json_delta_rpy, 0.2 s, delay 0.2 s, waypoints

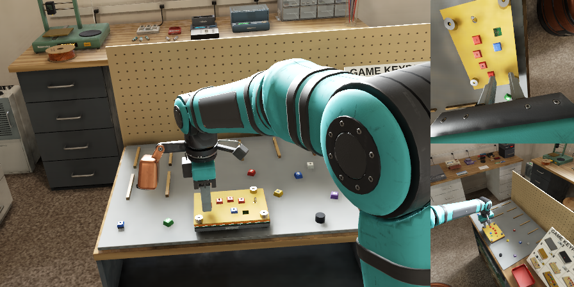R 741 -4 806, 0 0 -100, -94 35 0, 27. Base. Camera -30 287 1412, 81 -34 -49, -42 -91 -6

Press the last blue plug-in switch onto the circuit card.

{"arm": {"position": {"x": 33.5, "y": 72.6, "z": 0.0}, "rotation": {"roll": 0.1, "pitch": 0.0, "yaw": -2.0}}, "base": {"forward": -0.4, "left": -0.3, "turn_left": 0.0}}
